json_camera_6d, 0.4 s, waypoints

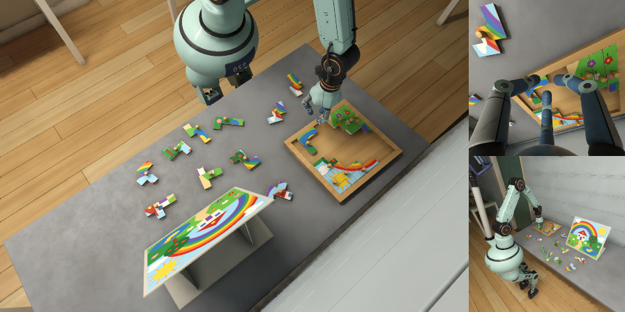R 279 -142 999, 2 44 90, 93 32 -17, 26, tips 0 -21 146, 18 10 146, -18 10 146. Base. Camera 932, -2 -42 -91
{"arm": {"position": [0.279, -0.142, 0.999], "rotation": [0.357, -0.843, 0.401, 0.934, 0.315, -0.168], "gripper": 0.026, "thumb": [0.000, -0.021, 0.146], "index": [0.018, 0.010, 0.146], "middle": [-0.018, 0.010, 0.146]}, "base": [0.000, 0.000, 0.000]}

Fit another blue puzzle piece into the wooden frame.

{"arm": {"position": [0.254, -0.281, 1.068], "rotation": [0.044, -0.903, 0.427, 0.999, 0.030, -0.040], "gripper": 0.026, "thumb": [0.000, -0.021, 0.146], "index": [0.018, 0.010, 0.146], "middle": [-0.019, 0.011, 0.146]}, "base": [0.000, 0.000, 0.000]}
